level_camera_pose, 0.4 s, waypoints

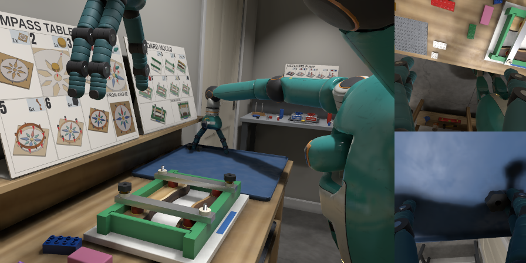R 73 333 1354, 0 100 -1, -91 0 41, 126, tips 0 -75 146, 12 74 146, -12 74 146. L -93 19 393, 0 100 0, 20 0 98, 126, tips 0 75 145, 12 -74 147, -12 -74 147. Base. Camera 1218, 1 19 98, 100 -5 0
R518583588500600499409500541126t500500500i500500500m500500500 L477505348500600500520500598126t500500500i500500500m500500500 B500500500

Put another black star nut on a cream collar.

R518584589500600500409500541126t500501500
